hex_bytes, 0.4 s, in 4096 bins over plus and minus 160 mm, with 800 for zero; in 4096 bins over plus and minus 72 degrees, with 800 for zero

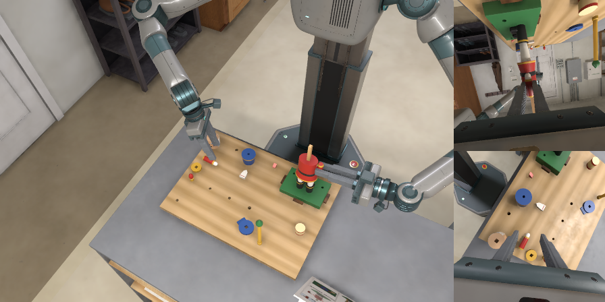R -133 1153 814, 26 95 -16, -17 -12 -98, 57. L 211 1070 665, -88 8 47, -47 -1 -88, 17. Base. Camera 2101, -6 82 57, 100 7 0

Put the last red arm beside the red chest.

6597C88EE8048379CF8E47FF800804800800800FF0800800800
